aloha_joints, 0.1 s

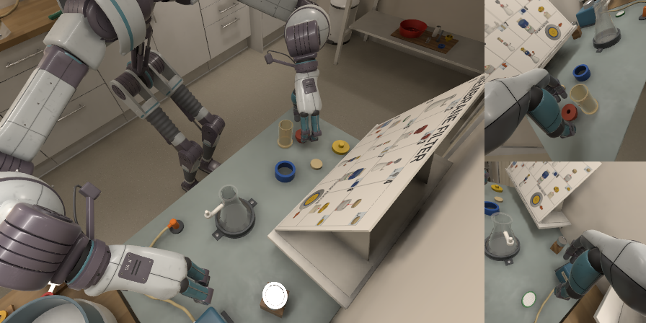R joints 39 71 14 96 83 -79 -18, 646 -634 1004, 0 0 -100, 94 34 0, 69, tips 21 13 153, 30 103 155, 6 103 155. L joints 87 29 -61 114 52 -77 25, 664 -74 898, 0 0 -100, -67 74 0, 67, tips 21 -14 153, 30 -102 155, 6 -101 154. Torso joints 399. Camera 848 -641 1525, -37 47 -80, 86 51 -9
[1.521, 0.511, -1.070, 1.993, 0.908, -1.340, 0.428, 0.56, 0.021, -0.014, 0.153, 0.030, -0.102, 0.155, 0.006, -0.101, 0.154, 0.674, 1.231, 0.251, 1.674, 1.451, -1.379, -0.307, 0.58, 0.021, 0.013, 0.153, 0.030, 0.103, 0.155, 0.006, 0.103, 0.155, 0.399]

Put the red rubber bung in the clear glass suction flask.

[1.515, 0.513, -1.086, 1.987, 0.898, -1.322, 0.430, 0.56, 0.022, -0.014, 0.153, 0.030, -0.102, 0.155, 0.006, -0.101, 0.154, 0.672, 1.230, 0.251, 1.674, 1.450, -1.378, -0.308, 0.58, 0.022, 0.013, 0.153, 0.030, 0.103, 0.155, 0.006, 0.102, 0.154, 0.401]
